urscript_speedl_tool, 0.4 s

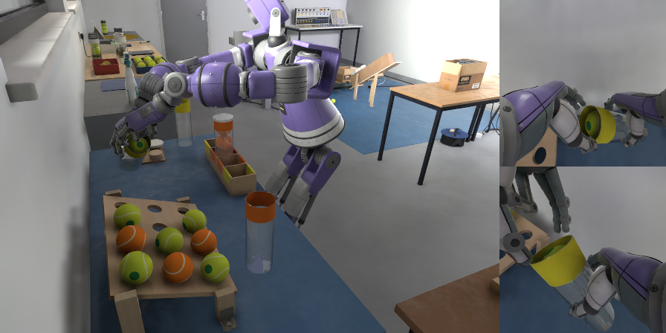R -378 480 1027, 8 99 -13, -84 0 -54, 68, tips 15 5 124, 24 88 126, 7 88 126, -10 43 56. L -329 403 953, -26 88 39, 83 0 55, 69, tips 15 -4 124, 24 -88 125, 6 -88 126, -10 -43 57. Base. Camera 668, 0 46 89, 100 0 0

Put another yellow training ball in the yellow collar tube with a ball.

speedl(in_tool([0.000, 0.000, 0.000, 0.00, 0.00, 0.00]), a=5) # right
rq_move(114) # right
set_thumb([-0.001, -0.010, 0.003]) # right
set_index([0.000, 0.006, 0.001]) # right
set_middle([-0.001, 0.005, 0.001]) # right
set_ring([0.000, 0.000, 0.000]) # right
speedl(in_tool([-0.003, 0.000, -0.008, 0.00, 0.00, 0.00]), a=5) # left
rq_move(47) # left
set_thumb([0.000, 0.000, 0.000]) # left
set_index([0.000, -0.005, 0.000]) # left
set_middle([0.000, -0.004, 0.000]) # left
set_ring([0.000, 0.005, 0.014]) # left
set_base([0.000, 0.000, 0.000])
